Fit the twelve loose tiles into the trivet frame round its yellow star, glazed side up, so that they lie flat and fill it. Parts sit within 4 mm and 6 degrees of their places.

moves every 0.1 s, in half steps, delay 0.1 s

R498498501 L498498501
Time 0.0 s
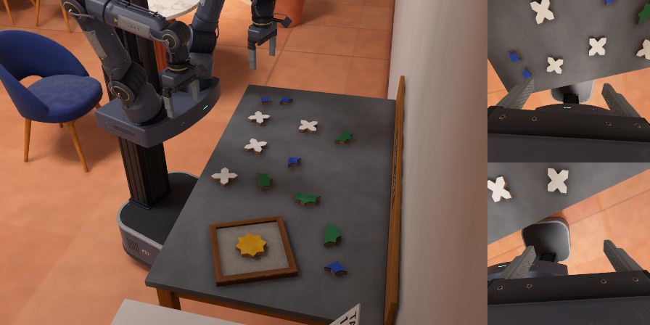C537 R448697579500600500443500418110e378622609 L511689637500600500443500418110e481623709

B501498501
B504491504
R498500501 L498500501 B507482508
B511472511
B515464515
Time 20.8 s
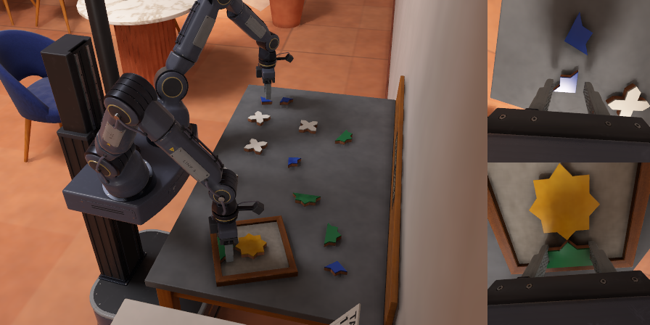C537 R481756485500600501514501401062e433636488 L517751687500600500505500400049e474635657

hold
hold
R498500501500500500514
R498500501500500500511
hold
R499498498
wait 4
R497490499
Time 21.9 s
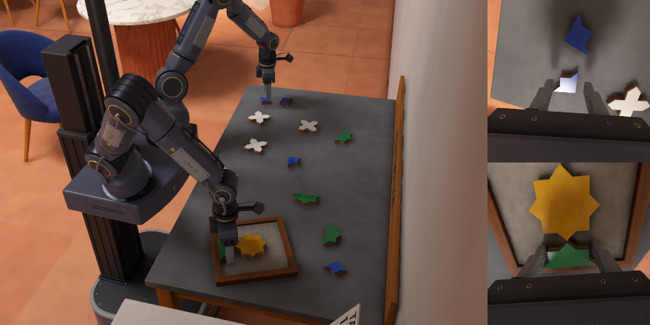C537 R482756485500600501514501401073e433636488 L517751687500600500505500400049e474635657

R496480500
R496468501
R498462501500498500507
R504466505499494498500
R512474510500488500500
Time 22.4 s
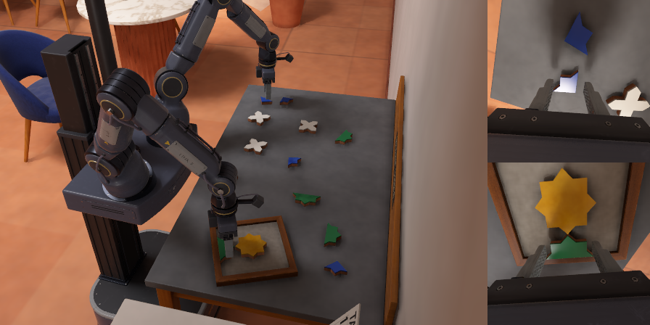C537 R481749485500600500515500401073e429633489 L517751687500600500505500400049e474635657

R526482522500480500500
R539484535500470500500
R552486547500464500500
R562486556500464500500
R568490560500464500500
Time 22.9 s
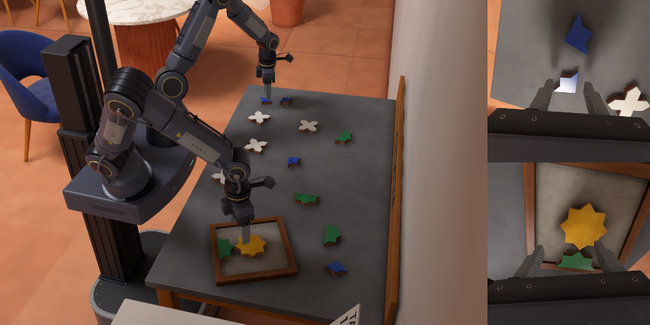C537 R493744495500600500541500409080e434634491 L517751687500600500505500400049e474635656

R571492563499462498500
R571494563499462498500
R572496565500462500500e559532514
R571500563500464500500e561538515
R572502560499464498500
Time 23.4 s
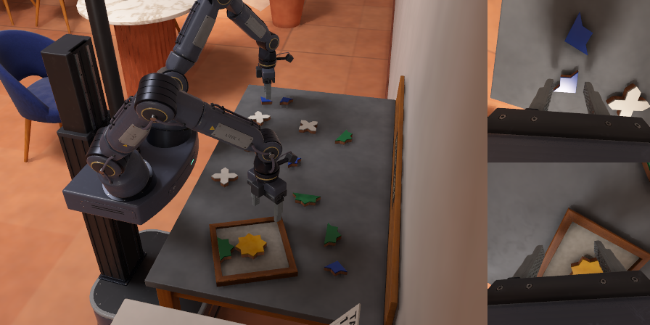C537 R513743512500600500570500429080e450641496 L517751687500600500505500400049e474635656

R573504562499462498500
R573506562500462500500
R571508559500464500500
R566508556501464497500
R555508550501464497500
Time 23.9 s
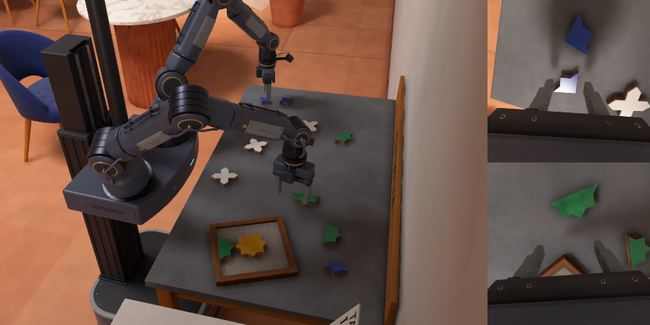C537 R531745527500600500588500453080e463651503 L517751688500600500505500400049e474635657

R546508542499466498500
R530508527500476500500
R516510515502484499500
R508514505501492497500
R503516501
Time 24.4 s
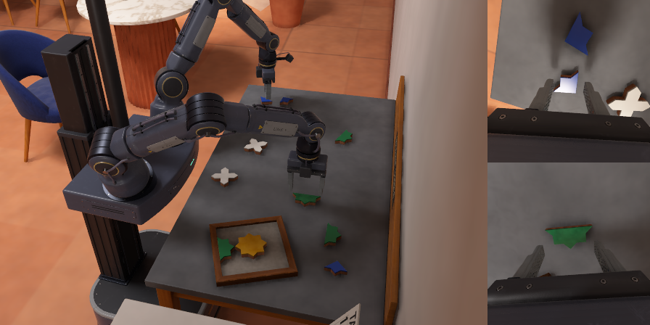C537 R540748535500600500597500476080e472661509 L517751688500600500505500400049e474635656

R497512499
R497508499
R497504499500500500500
hold
hold
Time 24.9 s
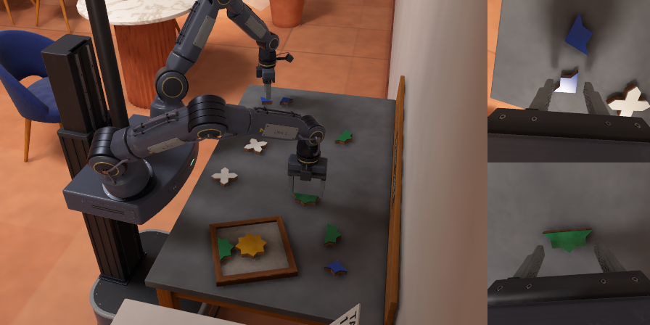C537 R541751536500600500597500476080e472662509 L517751688500600500505500400049e474635656

R497508499
R499518496
R499526496
R497528497
R497526499498502501500
R497518499
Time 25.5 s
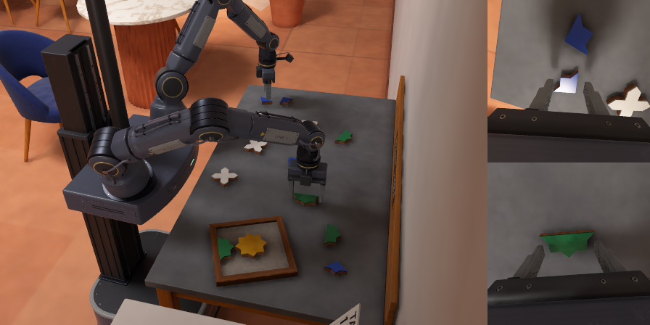C537 R540757535500600500597500476080e474665510 L517751688500600500505500400049e474635656

R497512499500500500500
R497508499
hold
hold
R497496499500500500471
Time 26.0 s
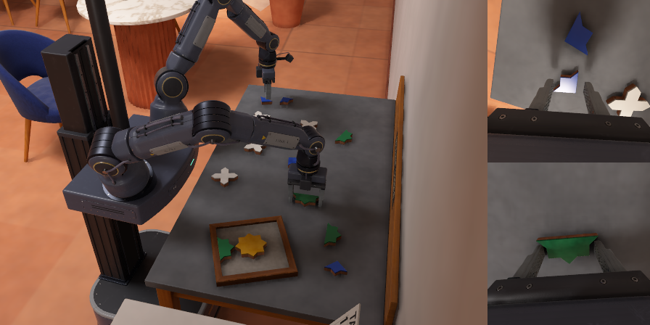C537 R541759535500600499597500475080e475666510 L517751688500600500505500400049e474635656

hold
R497498499
hold
hold
hold
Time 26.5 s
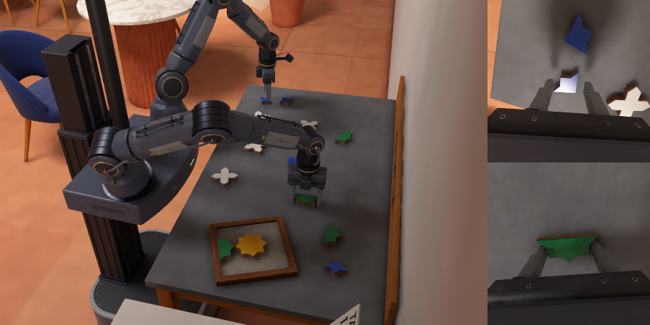C537 R540759535500600499597500475063e475666510 L517751688500600500505500400049e474635656

hold
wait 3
R497492499
R498482501
R498470501
R497462499
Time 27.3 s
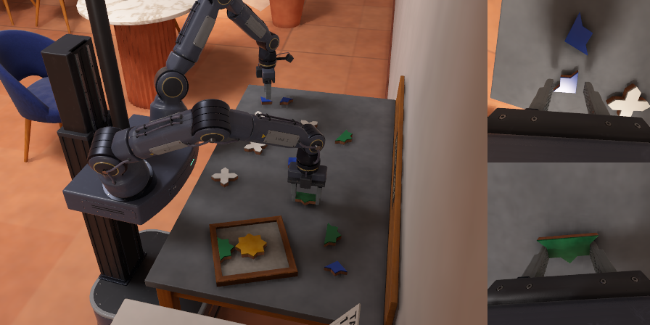C537 R540756535500600499597500475062e474664510 L517751688500600500505500400049e474635656

R496466495502506499500
R491472488502512499500
R485478478500522500500
R481480467500530500500
R473484457500534500500
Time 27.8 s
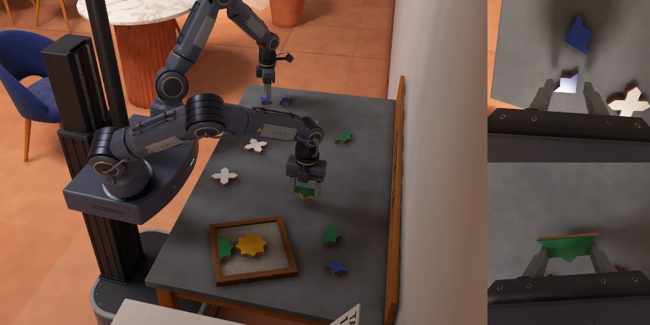C537 R538749531500600500592500461062e470659507 L517751688500600500505500400049e474635656

R468484448500536500500
R465486442500538500500
R463488441500538500500
R463490441500538500500
R463492441500538500500
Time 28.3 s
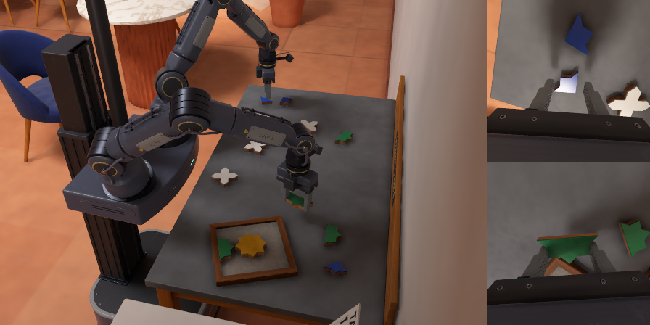C537 R529746517500600500574500432062e462651500 L517751687500600500505500400049e474635657

R465496441500538500500
R465498441500538500500
R465498441500538500500
R465498441500536500500
R463500441500538500500
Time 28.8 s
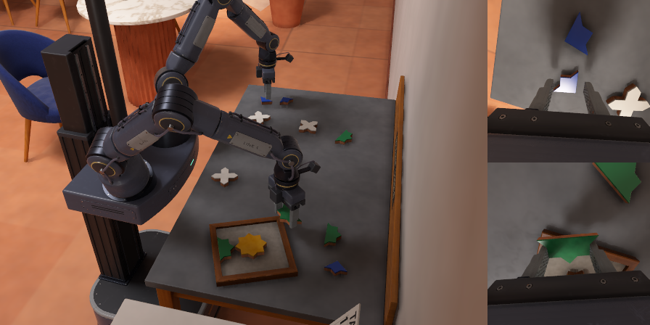C537 R520746501500600500546500411062e454646495 L517751688500600500505500400049e474635657

R467504446500538500500
R469506452500536500500
R475506462500532500500
R484508474500526500500
R490512485500518500500
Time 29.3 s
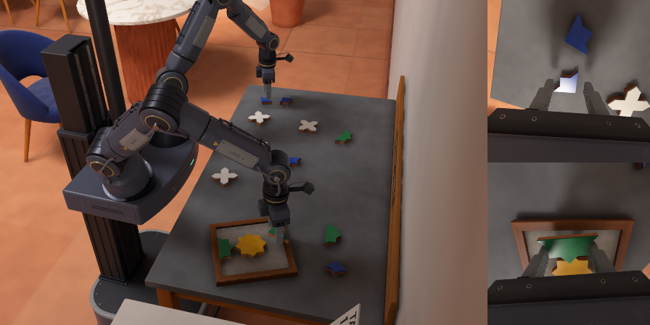C537 R514748490500600500516500401062e450644492 L517751687500600500505500400049e474635657

R495516493e503510490
R497516499
R498514501
R498508501
hold
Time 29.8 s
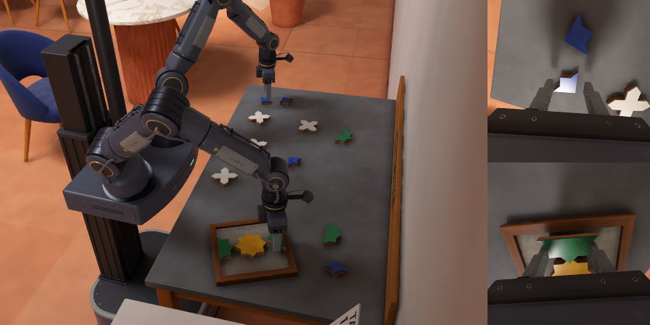C537 R514752489500600500513500401062e451646490 L517751687500600500505500400049e474635656

R497500499
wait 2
R497502499
R500508500
R500512500
R497512499
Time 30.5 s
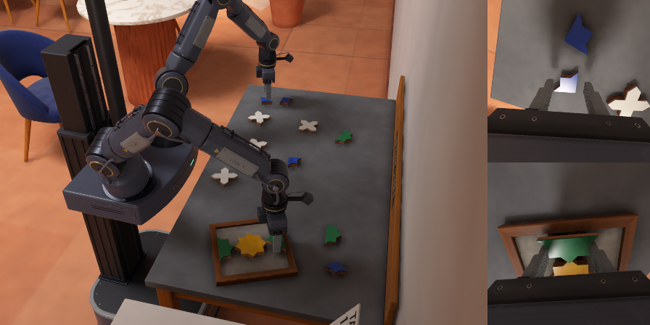C537 R514753489500600500513500401062e451646490 L517751687500600500505500400049e474635656

R497510499
R497506499
R500502500
hold
hold
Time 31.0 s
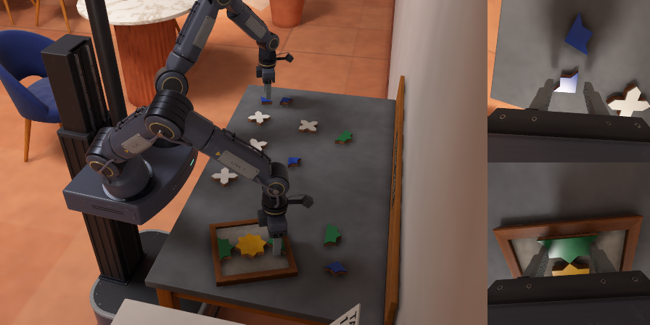C537 R514756489500600500513500401062e452648490 L517751687500600500505500400049e474635656

R497498499
hold
hold
R497500499
hold
R498502501
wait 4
R497498499502500499509
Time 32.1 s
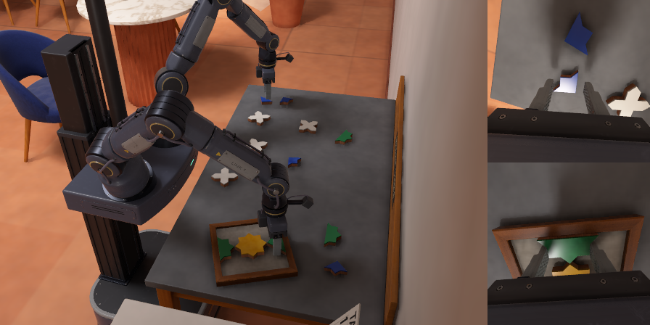C537 R514756489500600500513500401062e453648490 L517751687500600500505500400049e474635656

hold
R497498499500500500514
R498498501500500500510
hold
hold
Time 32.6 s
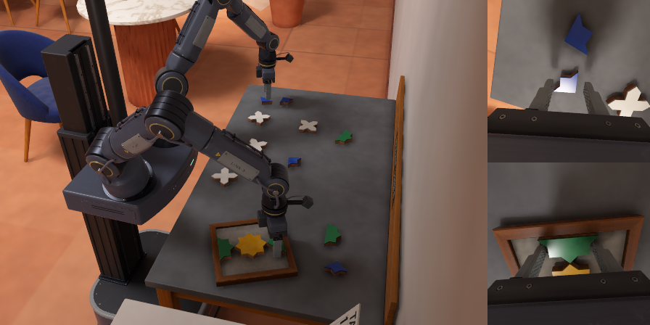C537 R514756489500600500513500401076e452648490 L517751687500600500505500400049e474635656

hold
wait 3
R497492499
R497482499
R498466501
R498458501500500500476
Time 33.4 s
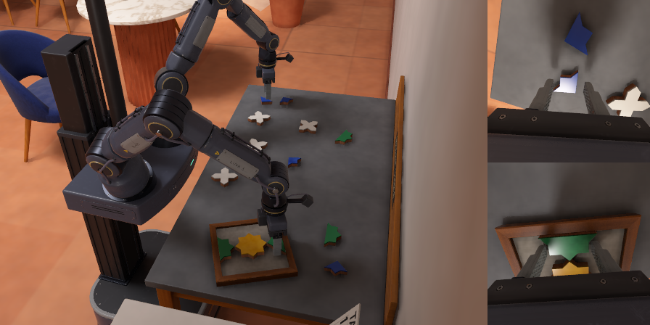C537 R514752489500600500513500401072e451646490 L517751687500600500505500400049e474635656

R500464506
R501476515498502501500
R507484529498504501500
R511486545500504500500
R513488563500506500500
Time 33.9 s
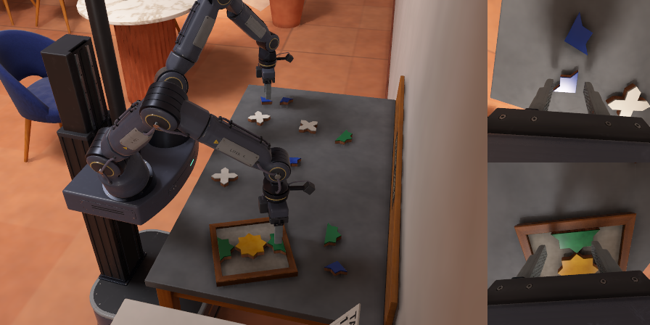C537 R515746494500600500511500401072e450644493 L517751687500600500505500400049e474635656

R517490579500506500500
R519490591500506500500
R523492594500506500500
R522494598500506500500
R522496598500506500500
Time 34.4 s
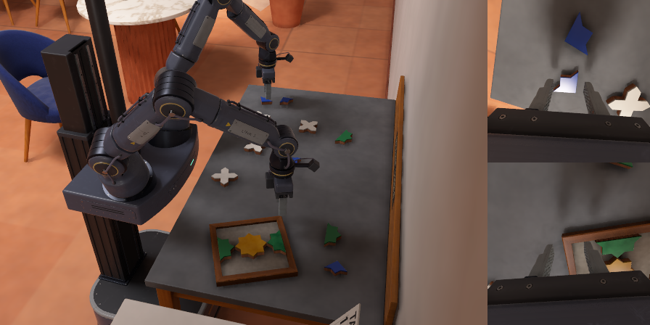C537 R520744516499600499506499400048e455643503 L517751688500600500505500400049e474635656

R520496599502508499500
R522498598502508499500
R522498597500506500500
R522500598500506500500
R524502598502506499500
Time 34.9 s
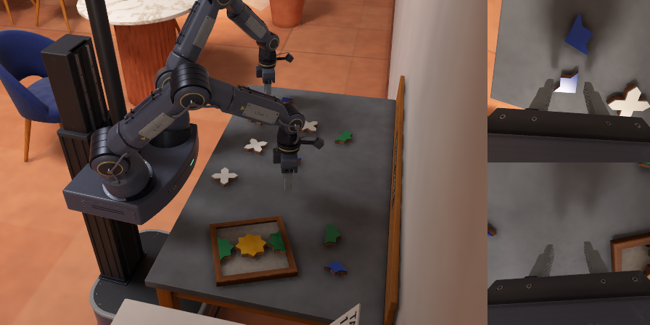C537 R527744543499600499499499400048e463645518 L517751688500600500505500400049e474635656

R523504596502506499500
R523504600499506498500
R523504600499506498500
R523506594502506499500
R518508583502506499500
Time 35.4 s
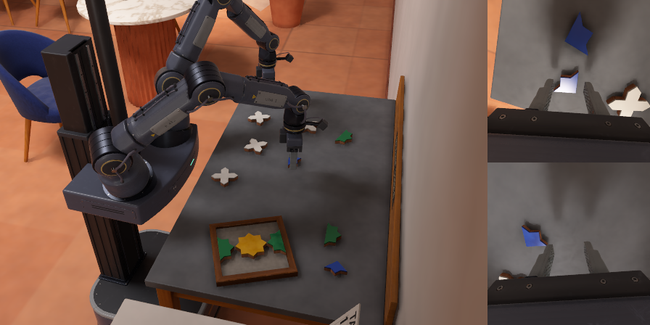C537 R533745569499600499493499400048e469653535 L517751688500600500505500400049e474635656

R514508570500506500500
R512508553499506498500
R509508535
R503508520502502499500
R501512508
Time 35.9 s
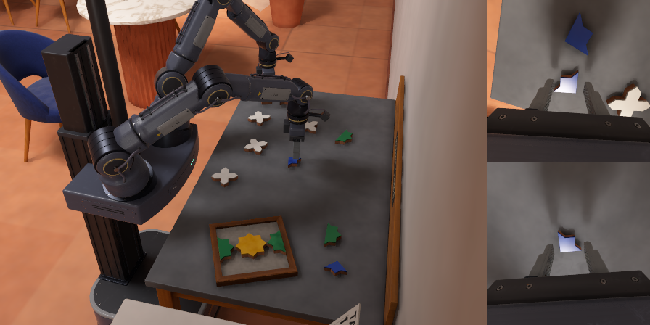C537 R537748584499600499489499401048e473662548 L517751688500600500505500400049e473635656

R499516503
R497514499
R497508497
hold
R497500499
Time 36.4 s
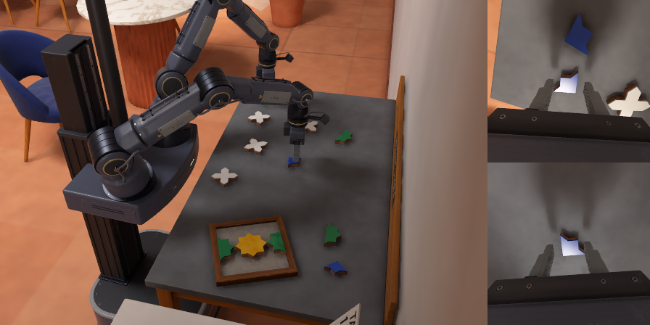C537 R537751585499600500489500401048e474664548 L517751688500600500505500400049e473635656

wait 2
R497508499
R497516497
R496524495
R497526497499500498500
R497524497
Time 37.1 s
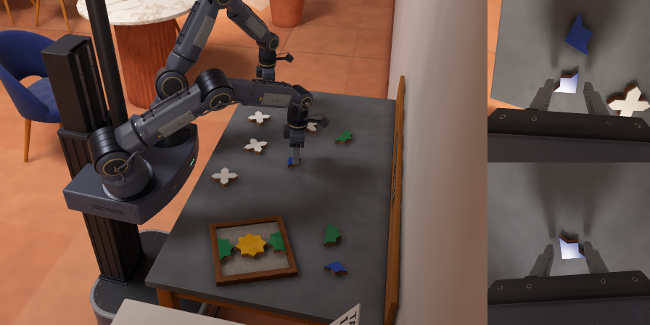C537 R537754585499600500489500401048e474665548 L517751688500600500505500400049e473635656

R497516499
R499510498
R499506498
hold
hold
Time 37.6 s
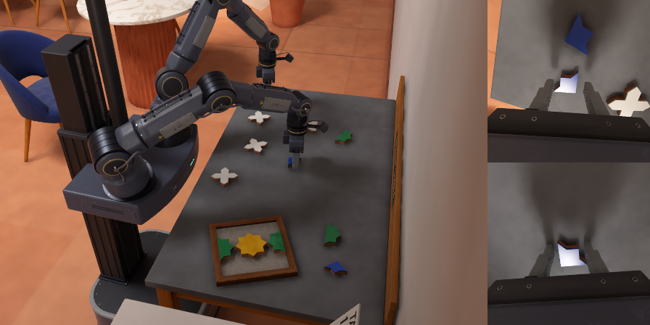C537 R537759585500600500489500401048e475667549 L517751688500600500505500400049e473635656

R497498499500500500471
hold
hold
hold
hold
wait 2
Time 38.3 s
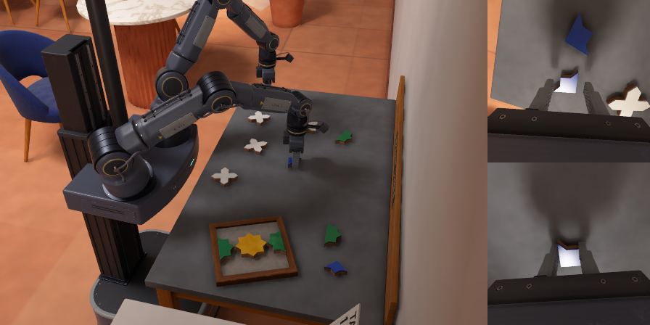C537 R537759585500600500489500401030e475667549 L517751688500600500505500400049e473635656

hold
R497490499
R497482499
R498470501
R497464499
R496466495502498499500
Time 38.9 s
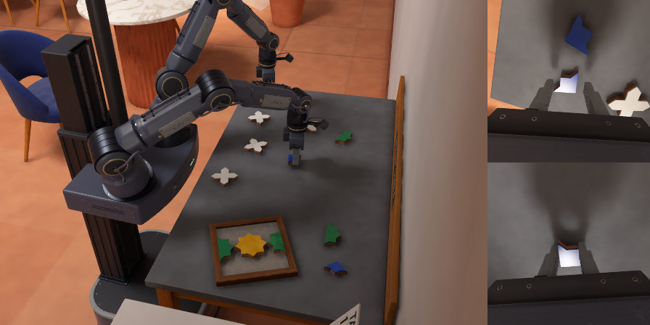C537 R537754585500600500489500401030e474665549 L517751688500600500505500400049e473635656

R492480490503494501500
R488486481500488500500
R485488471500482500500
R479486461500476500500
R473488452500470500500e492472452
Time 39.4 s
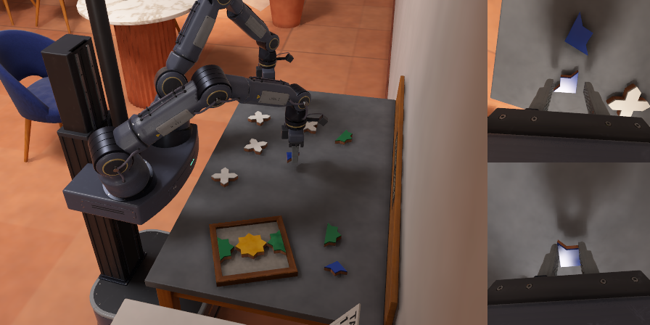C537 R535750580500600500499500400030e473660545 L517751688500600500505500400049e473635656

R469488441500468500500
R466490432500468500500
R461488421500466500500
R459488415500466500500
R459490413501466502500
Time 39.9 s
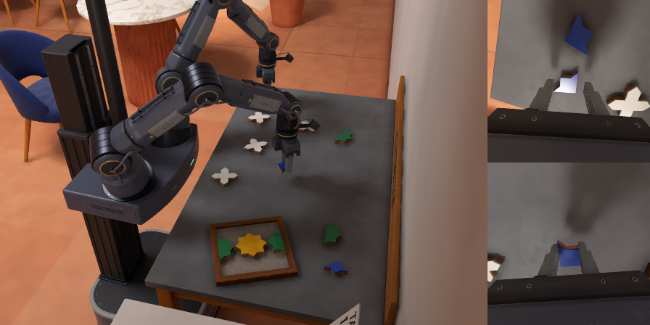C537 R525747560501600501532500405030e467649526 L517751688500600500505500400049e474635656

R457494414499466503500
R457494416500466500500
R457494414500466500500
R455496410500466500500
R454498413500468500500
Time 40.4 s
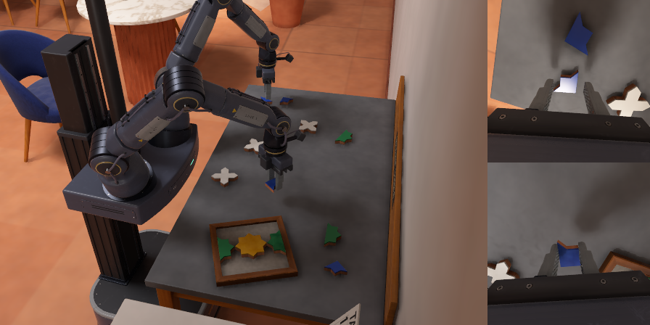C537 R516746539500600501558501418030e459643512 L517751688500600500505500400049e474635656

R457496414500468500500
R456496412498466501500
R456496412498466501500
R457498414500466500500
R457500416500466500500
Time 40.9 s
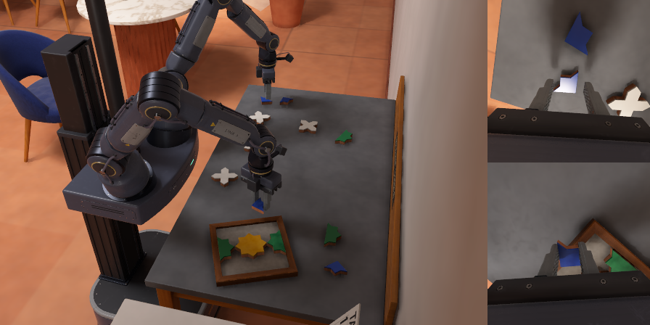C537 R505746516500600500580500440030e447639496 L517751688500600500505500400049e474635657

R457502414500466500500
R456502412500466500500
R457500416500468500500
R457500414500466500500
R457502416500466500500
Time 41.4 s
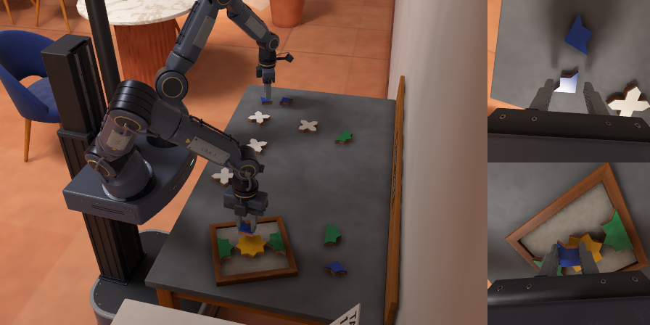C537 R494746494500600501594500467030e435638485 L517751687500600500505500400049e474635657

R459504419498466501500
R462502429497466499500
R466502438500466500500
R471502447500468500500
R480504458500474500500
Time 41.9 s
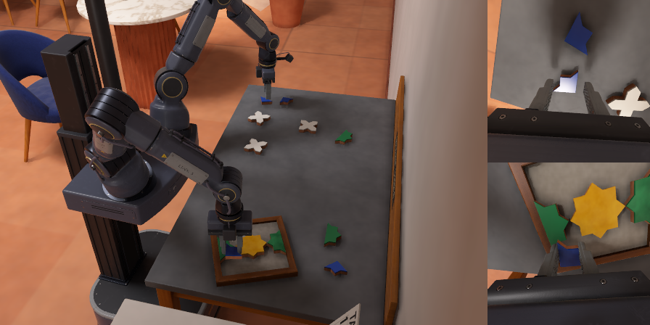C537 R484747474500600500600500498030e424639478 L517751687500600500505500400049e474635657

R484504468500480500500
R488506479500486500500
R493508488499490498500
R498512494
R497516497
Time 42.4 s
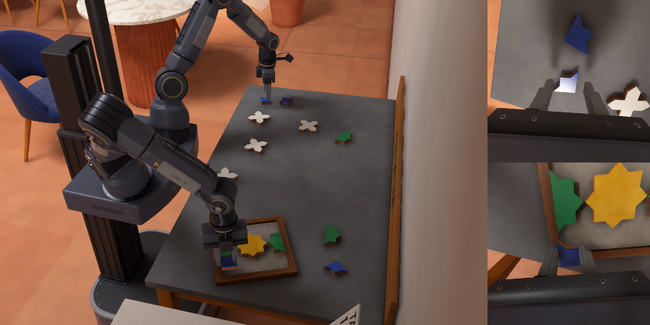C537 R481749468500600500599500514030e421640475 L517751687500600500505500400049e474635657

R497514499
R498510501
hold
hold
hold
